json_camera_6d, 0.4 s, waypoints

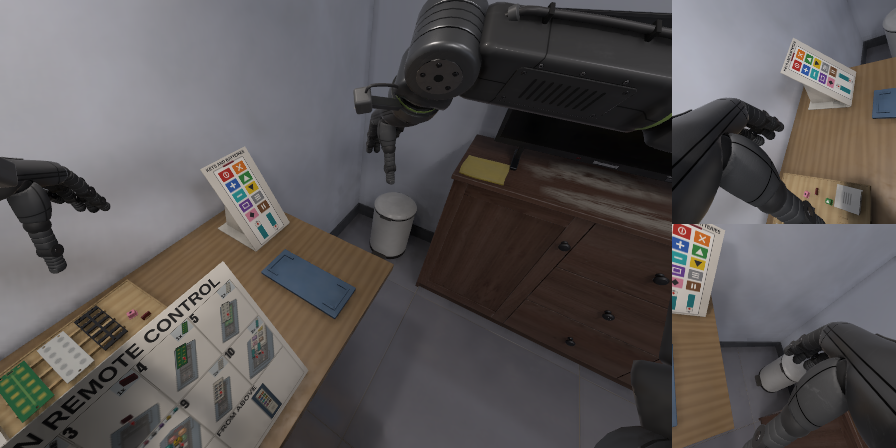R 74 -104 442, 0 73 69, -18 -68 71, 81, tips 13 -10 103, 18 89 104, 3 89 105, -11 90 102, -24 88 86. L -303 8 314, 0 73 69, 19 67 -71, 81, tips 13 10 103, 18 -89 104, 3 -90 105, -11 -90 102, -24 -88 86. Base. Head -11 43. Camera 608, 0 -73 -69
{"right": {"position": [0.074, -0.104, 0.442], "rotation": [-0.983, 0.126, -0.134, -0.184, -0.675, 0.714], "gripper": 0.081, "thumb": [0.013, -0.010, 0.103], "index": [0.018, 0.089, 0.104], "middle": [0.003, 0.089, 0.105], "ring": [-0.011, 0.090, 0.102], "little": [-0.024, 0.088, 0.086]}, "left": {"position": [-0.303, 0.008, 0.314], "rotation": [0.982, -0.128, 0.136, 0.187, 0.674, -0.715], "gripper": 0.081, "thumb": [0.013, 0.010, 0.103], "index": [0.018, -0.089, 0.104], "middle": [0.003, -0.090, 0.105], "ring": [-0.011, -0.090, 0.102], "little": [-0.024, -0.088, 0.086]}, "base": [0.000, 0.000, 0.000], "head": [-0.187, 0.757]}

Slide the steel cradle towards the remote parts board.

{"right": {"position": [0.074, -0.104, 0.441], "rotation": [-0.983, 0.126, -0.134, -0.184, -0.677, 0.713], "gripper": 0.081, "thumb": [0.013, -0.010, 0.103], "index": [0.018, 0.089, 0.104], "middle": [0.003, 0.089, 0.105], "ring": [-0.011, 0.090, 0.102], "little": [-0.024, 0.088, 0.086]}, "left": {"position": [-0.302, 0.008, 0.313], "rotation": [0.982, -0.127, 0.137, 0.187, 0.676, -0.713], "gripper": 0.081, "thumb": [0.013, 0.010, 0.103], "index": [0.018, -0.089, 0.104], "middle": [0.003, -0.090, 0.105], "ring": [-0.011, -0.090, 0.102], "little": [-0.024, -0.088, 0.086]}, "base": [0.031, 0.037, -0.154], "head": [-0.187, 0.757]}
